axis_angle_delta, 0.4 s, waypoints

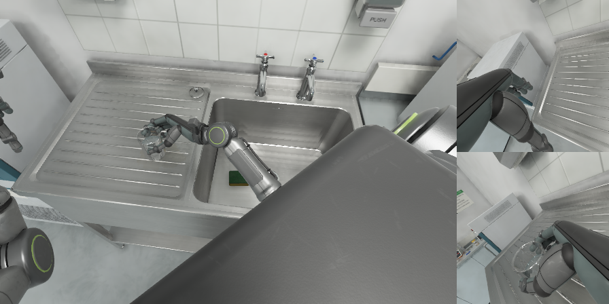R 637 -132 387, 24 89 -38, 97 -26 0, 61, tips 19 16 148, 25 93 149, 5 96 149, -15 95 144, -33 91 130. L 705 131 580, 0 0 -100, -100 0 0, 114, tips 18 13 147, 25 -124 148, 5 -124 149, -15 -125 145, -33 -123 122. Camera 114 -45 1001, 45 -35 -82, -61 -79 0

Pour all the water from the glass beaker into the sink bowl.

right position: -4.7 -12.0 0.1; rotation: 0.02 0.00 -1.00 15.3; gripper: 4.6; thumb: 0.1 2.5 -0.4; index: 0.0 -1.3 -0.2; middle: 0.0 -0.9 -0.1; ring: 0.0 -0.4 -0.1; little: 0.0 0.0 0.0
left position: 0.0 0.0 0.0; rotation: 0.25 -0.97 0.06 0.1
